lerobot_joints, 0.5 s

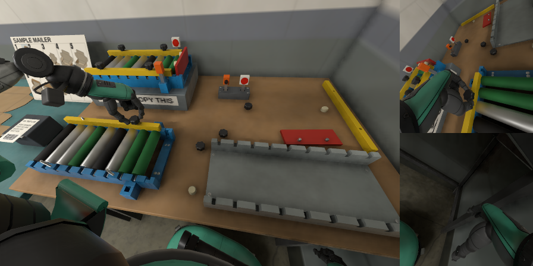R joints -50 12 11 125 19 -30 -3, 224 -289 603, 0 0 -100, 100 0 0, 96, tips 15 -12 123, 21 106 124, 4 106 125, -13 107 122, -28 104 102. L joints 101 118 -87 132 108 -60 -26, 347 371 945, 0 0 -100, -81 59 0, 13, tips 15 -28 124, 15 -68 125, 7 -44 64, -10 -41 57, -21 -41 52. Torso joints 206. Base. Head 24 42. Camera 149 34 1248, 56 30 -77, 40 -91 -7
{"right_j1.pos": -49.5, "right_j2.pos": 11.9, "right_j3.pos": 10.7, "right_j4.pos": 125.3, "right_j5.pos": 18.7, "right_j6.pos": -30.4, "right_j7.pos": -3.3, "right_grip.pos": 100, "right_thumb_x.pos": 15.0, "right_thumb_y.pos": -12.0, "right_thumb_z.pos": 123.1, "right_index_x.pos": 21.1, "right_index_y.pos": 105.7, "right_index_z.pos": 124.2, "right_middle_x.pos": 4.0, "right_middle_y.pos": 106.2, "right_middle_z.pos": 125.3, "right_ring_x.pos": -12.5, "right_ring_y.pos": 106.7, "right_ring_z.pos": 121.6, "right_little_x.pos": -28.1, "right_little_y.pos": 104.4, "right_little_z.pos": 102.2, "left_j1.pos": 101.2, "left_j2.pos": 118.2, "left_j3.pos": -87.2, "left_j4.pos": 131.6, "left_j5.pos": 107.8, "left_j6.pos": -59.7, "left_j7.pos": -26.4, "left_grip.pos": 14, "left_thumb_x.pos": 15.1, "left_thumb_y.pos": -28.0, "left_thumb_z.pos": 124.3, "left_index_x.pos": 15.1, "left_index_y.pos": -68.3, "left_index_z.pos": 124.9, "left_middle_x.pos": 6.7, "left_middle_y.pos": -44.0, "left_middle_z.pos": 64.0, "left_ring_x.pos": -9.8, "left_ring_y.pos": -41.4, "left_ring_z.pos": 57.1, "left_little_x.pos": -21.4, "left_little_y.pos": -40.9, "left_little_z.pos": 51.9, "t1.pos": 205.9, "forward.pos": 0.0, "left.pos": 0.0, "turn_left.pos": 0.0, "pan.pos": 24.0, "tilt.pos": 41.9}

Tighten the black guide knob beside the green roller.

{"right_j1.pos": -49.5, "right_j2.pos": 11.9, "right_j3.pos": 10.7, "right_j4.pos": 125.3, "right_j5.pos": 18.7, "right_j6.pos": -30.4, "right_j7.pos": -3.3, "right_grip.pos": 100, "right_thumb_x.pos": 14.9, "right_thumb_y.pos": -11.9, "right_thumb_z.pos": 123.1, "right_index_x.pos": 21.1, "right_index_y.pos": 105.6, "right_index_z.pos": 124.3, "right_middle_x.pos": 3.9, "right_middle_y.pos": 106.2, "right_middle_z.pos": 125.3, "right_ring_x.pos": -12.6, "right_ring_y.pos": 106.7, "right_ring_z.pos": 121.6, "right_little_x.pos": -28.2, "right_little_y.pos": 104.3, "right_little_z.pos": 102.2, "left_j1.pos": 101.2, "left_j2.pos": 118.2, "left_j3.pos": -87.1, "left_j4.pos": 131.6, "left_j5.pos": 107.8, "left_j6.pos": -59.7, "left_j7.pos": -26.5, "left_grip.pos": 21, "left_thumb_x.pos": 15.1, "left_thumb_y.pos": -23.0, "left_thumb_z.pos": 124.3, "left_index_x.pos": 15.2, "left_index_y.pos": -73.4, "left_index_z.pos": 124.9, "left_middle_x.pos": 6.7, "left_middle_y.pos": -43.9, "left_middle_z.pos": 67.0, "left_ring_x.pos": -9.7, "left_ring_y.pos": -41.0, "left_ring_z.pos": 59.3, "left_little_x.pos": -20.9, "left_little_y.pos": -41.0, "left_little_z.pos": 54.2, "t1.pos": 205.9, "forward.pos": -0.1, "left.pos": 0.0, "turn_left.pos": 0.0, "pan.pos": 23.9, "tilt.pos": 41.9}
